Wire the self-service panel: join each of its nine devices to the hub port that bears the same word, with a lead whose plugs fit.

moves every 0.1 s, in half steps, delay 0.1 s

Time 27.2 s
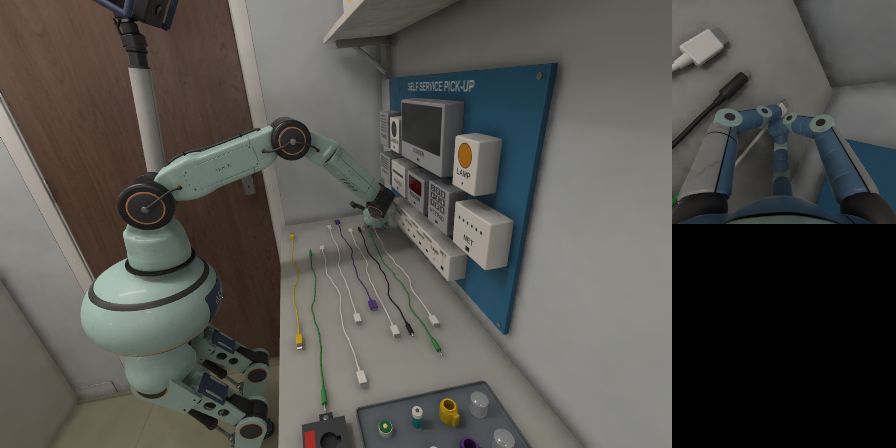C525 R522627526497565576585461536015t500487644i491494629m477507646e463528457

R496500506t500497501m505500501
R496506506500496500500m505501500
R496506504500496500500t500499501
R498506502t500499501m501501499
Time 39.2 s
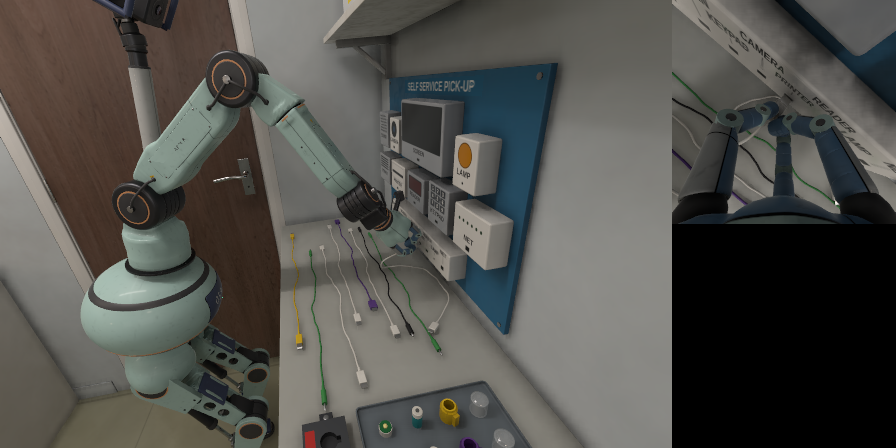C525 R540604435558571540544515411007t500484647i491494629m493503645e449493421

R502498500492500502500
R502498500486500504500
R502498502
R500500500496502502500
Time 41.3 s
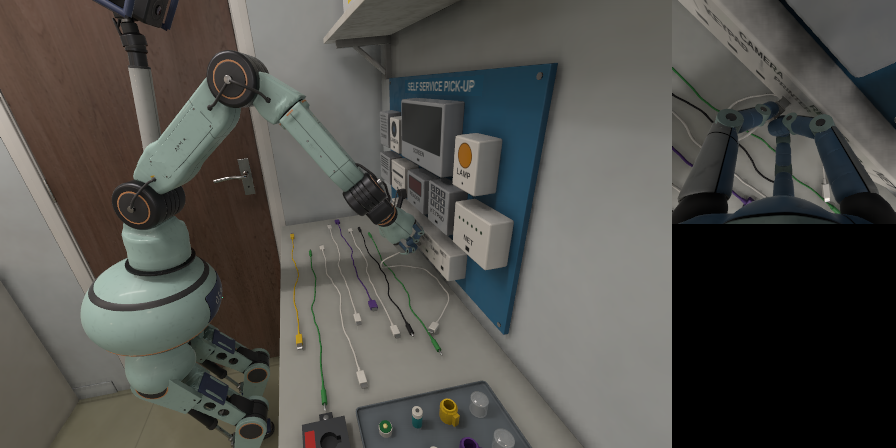C525 R541604436554575538547510413007t500484647i491494629m493503645e449493422

R506498500
hold
hold
hold
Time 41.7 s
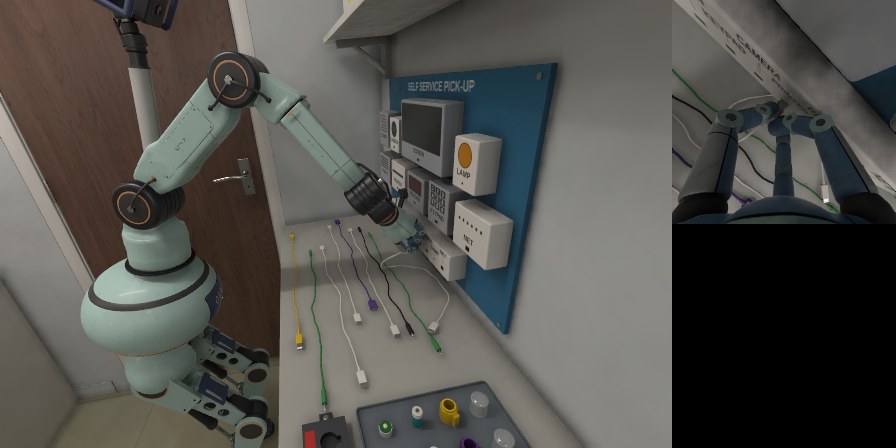C525 R542603436554575538547510413007t500484647i491494629m493503645e449494422

hold
hold
R498502500
R496502500
R496502500
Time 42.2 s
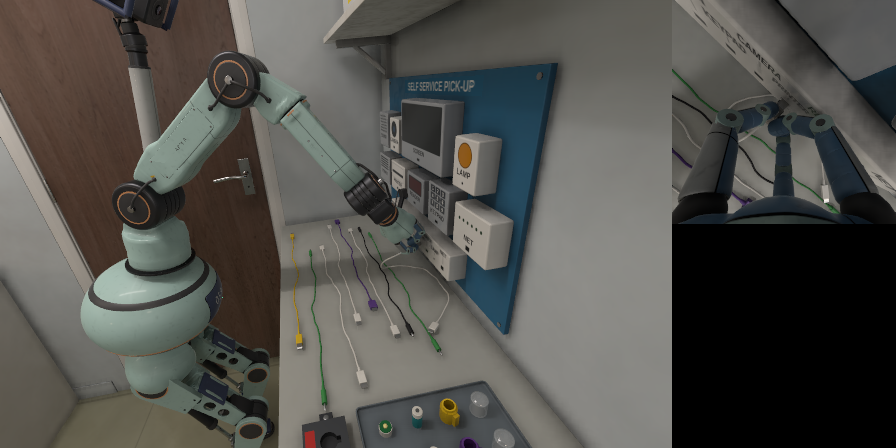C525 R542604436554575538547510413007t500484647i491494629m493503645e449493422

R496500498
hold
hold
hold
R502500502
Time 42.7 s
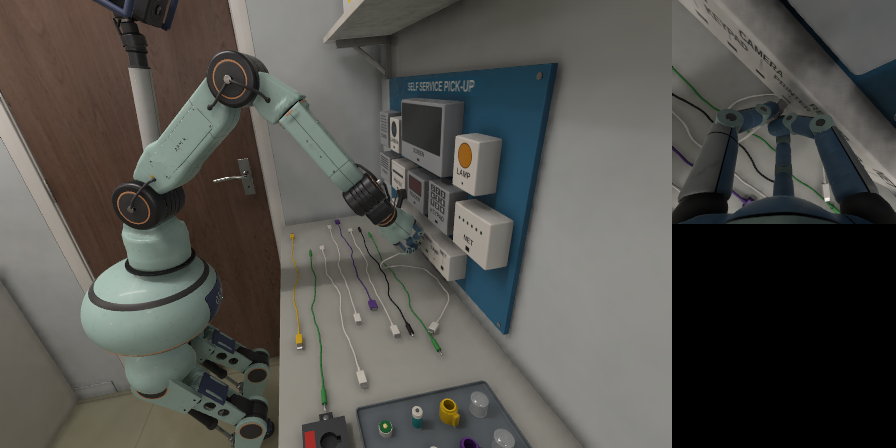C525 R541604435554575538547510412007t500484647i491494629m493503645e449493422

R504500502
R504500500
R504500500
R504500500
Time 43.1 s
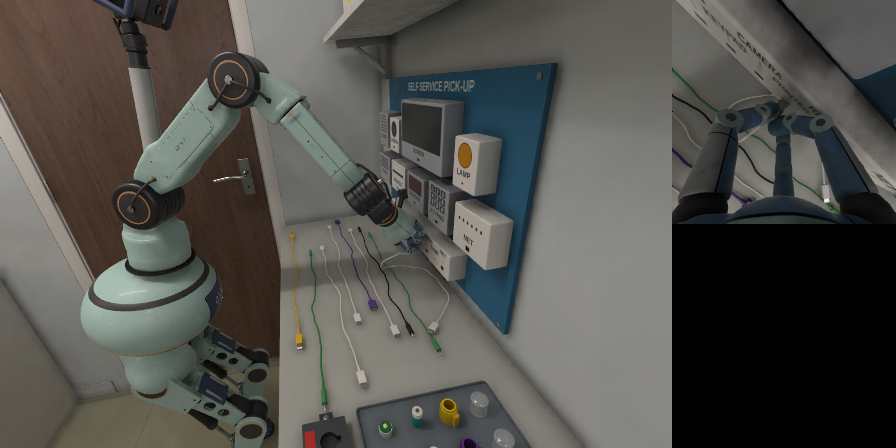C525 R542604436554575538547510412007t500484647i491494629m493503645e449494422

R506500502
hold
R502500500
hold
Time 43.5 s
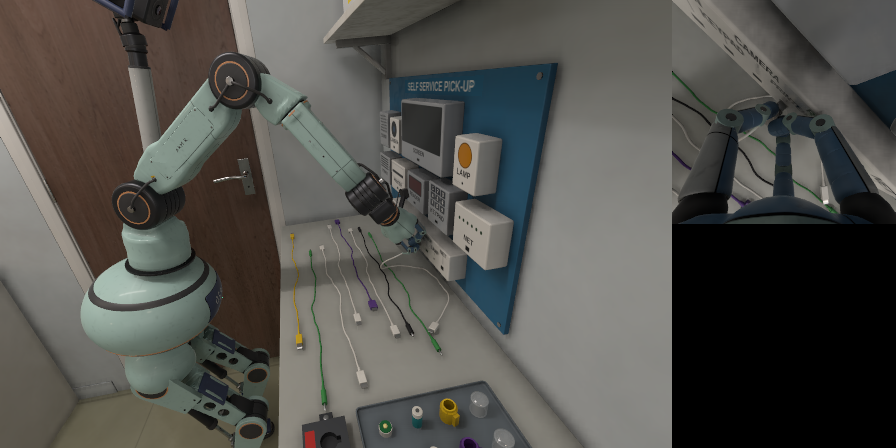C525 R543604436554575538547510413007t500484647i491494629m493503645e449494422

hold
R478500496
R460500494498498498500
R462498502496492494500
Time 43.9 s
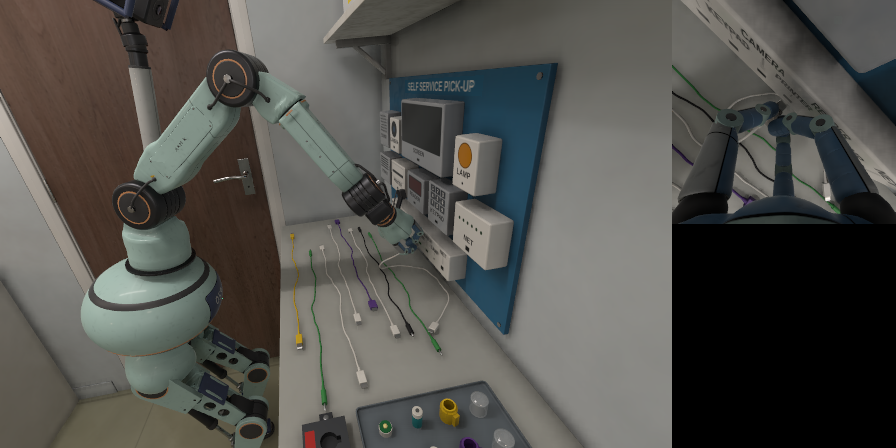C525 R538603435555575538548509413007t500484647i491494629m493503645e447492422

R470500514492484492500
R478500530488478488500
R482498544486474486500
R483498556484472486500
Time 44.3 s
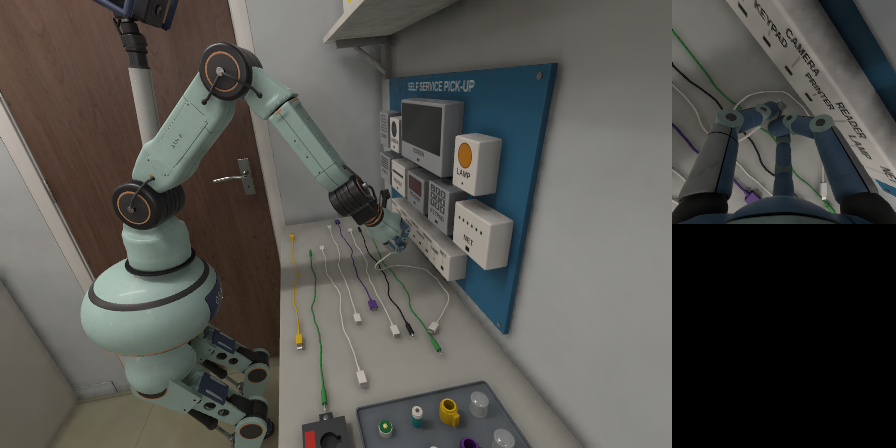C525 R533603441555573540561498421007t500484647i491494629m493503645e445489424

R481498562486472484500
R477498568486472484500
R477496572486474484500
R479496576486474484500
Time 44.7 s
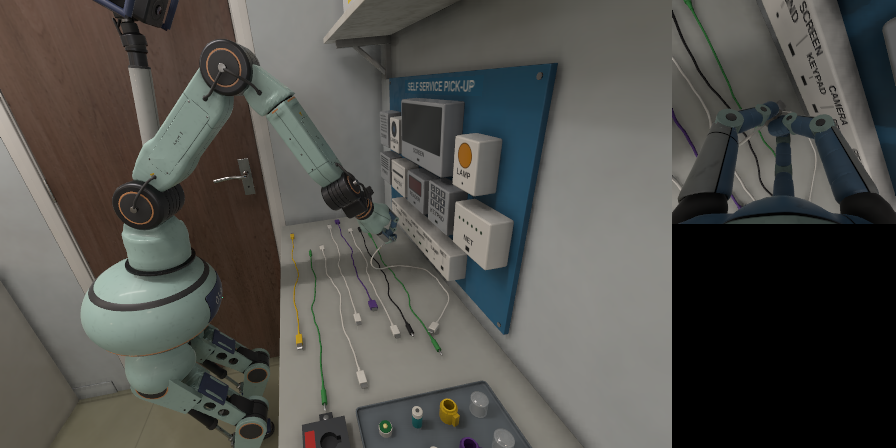C525 R528602456555571544575481436007t500484647i491494629m493503645e443487430

R479498576486472484500
R477500576484472484500t500503499
R477500572486472486500t500504500
R481502574492470490500t500505500
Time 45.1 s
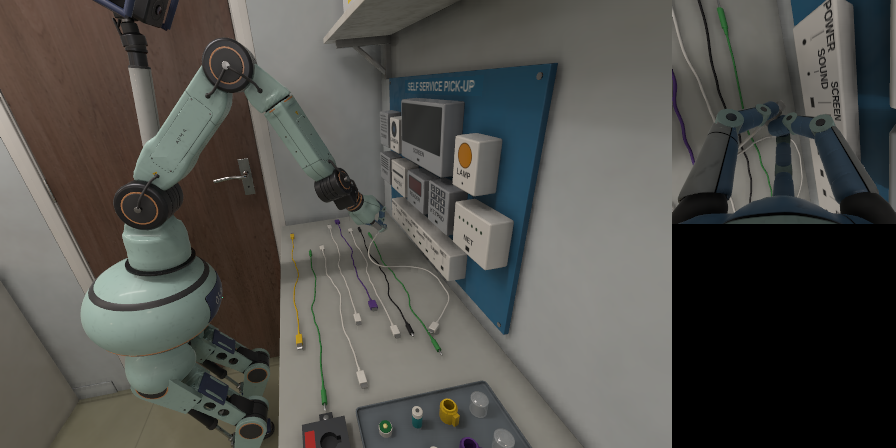C525 R523602473554570547583465456006t500485647i491494629m493503645e441486437

R487504574500468496500
R491508576502466500500t500505499
R493512582502466500500
R497514584502466500500
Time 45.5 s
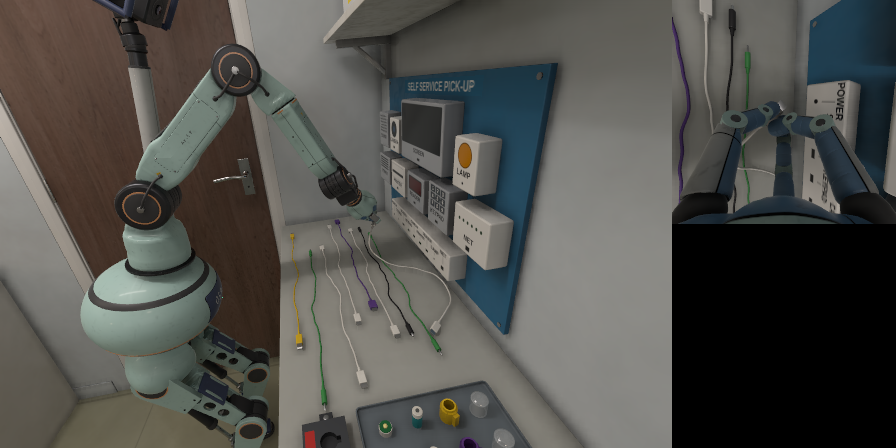C525 R520604490542569559590463478005t500486649i491494629m493504645e444489442

R499516584504466500500
R503518580502466500500
R507520580502466498500
R507520578504468498500
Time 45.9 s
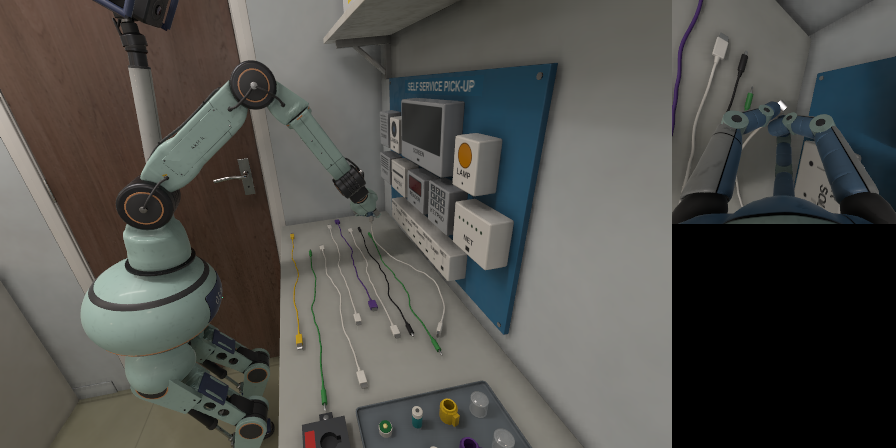C525 R519608509526568569593463502005t500486649i491494629m493504645e450498449

R509522576504468500500
R513528574504472500500
R517538572504476498500
R517550562504478498500
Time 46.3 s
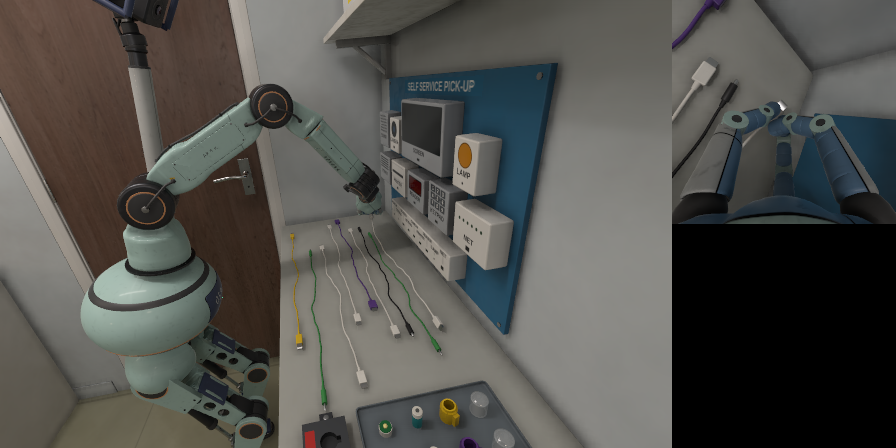C525 R521614526510566574590463521005t500487649i491494629m493504645e457512456

R512556546506482498500
R508554526
R504544508502498500500
R500522500
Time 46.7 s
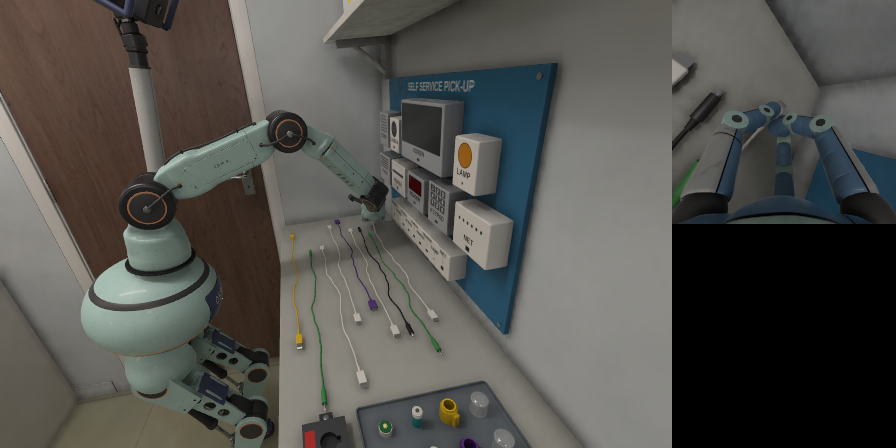C525 R523626533503564576588462528003t500489648i491494629m493502645e461526460

R500506498
hold
hold
R494492496
R488484490500502498500
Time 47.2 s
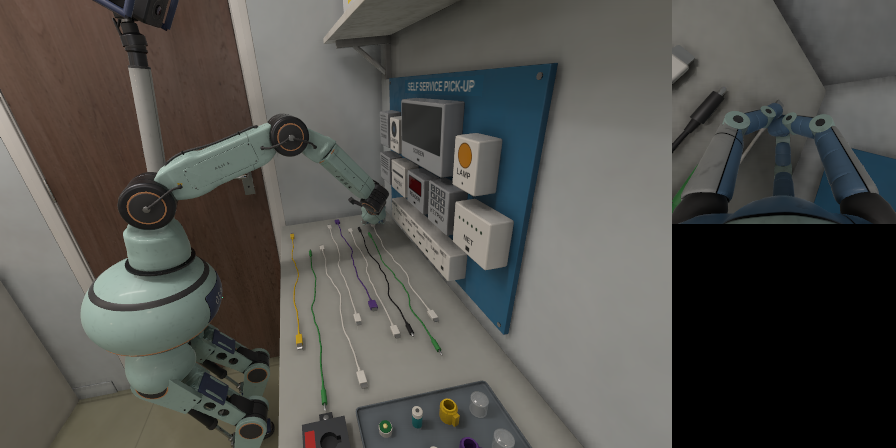C525 R522626532504564577588462528003t500489648i491494629m493502644e461526460

R482474486
R476466482500502500500
R474464482500504500500
R476464482
